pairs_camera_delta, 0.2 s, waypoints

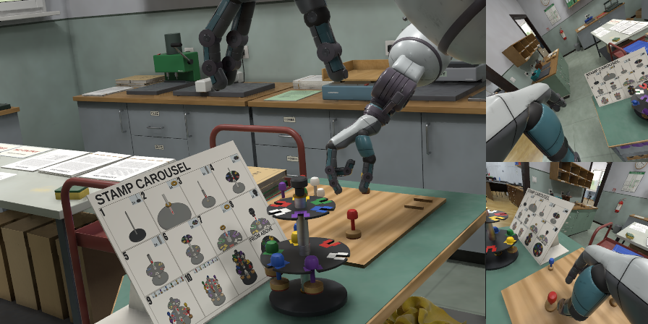R 250 54 1568, 5 99 -9, -99 6 14, 21, tips 21 29 153, 22 87 155, 9 54 93. L 43 -111 815, 10 96 25, 93 0 -38, 119, tips 21 14 152, 30 -130 154, 6 -130 154. Base. Camera 590, -10 -96 -25

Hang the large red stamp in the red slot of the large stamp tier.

R: position x=+0 y=+38 z=-11 rotation rx=+0.0 ry=+0.1 rz=+0.0 grip=-1 thumb thumb_x=+0 thumb_y=-1 thumb_z=+0 index index_x=+0 index_y=+0 index_z=+0 middle middle_x=+0 middle_y=+0 middle_z=+0 | L: position x=-1 y=+2 z=+0 rotation rx=+0.0 ry=+0.0 rz=-0.1 | base forward=+0 left=+0 turn_left=+0.0
